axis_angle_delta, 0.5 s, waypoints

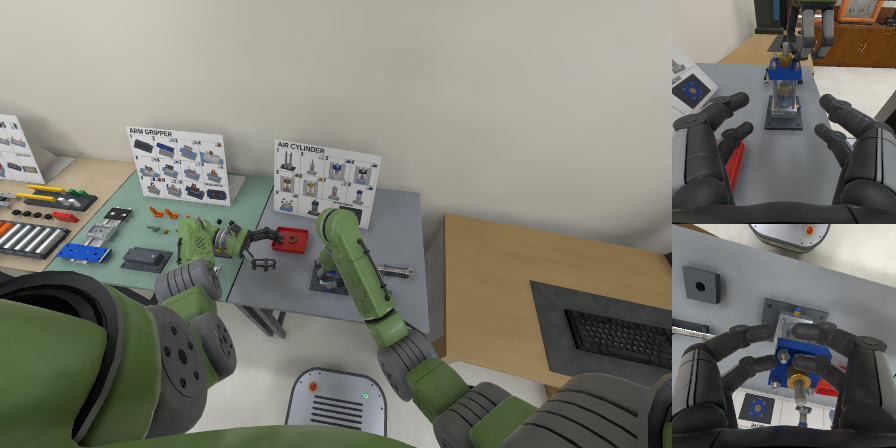R 416 54 151, 0 0 -100, -25 97 0, 16, tips 18 -16 131, 18 15 131, -18 16 130, -18 -16 131. L 461 259 160, 0 -97 -26, -100 0 0, 72, tips 18 44 147, 18 -44 147, -18 -43 147, -18 44 146. Base. Camera 106 13 846, 58 8 -81, 14 -99 0

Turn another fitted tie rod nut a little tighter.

right position: 0.0 0.2 1.2; rotation: 0.05 0.00 -1.00 0.7; gripper: 1.7; thumb: 0.0 0.0 0.0; index: 0.0 0.0 0.0; middle: 0.0 0.0 0.0; ring: 0.0 0.0 0.0
left gripper: 7.2; thumb: 0.0 0.0 0.0; index: 0.0 0.0 0.0; middle: 0.0 0.0 0.0; ring: 0.0 0.0 0.1
base: 0.0 0.0 0.0
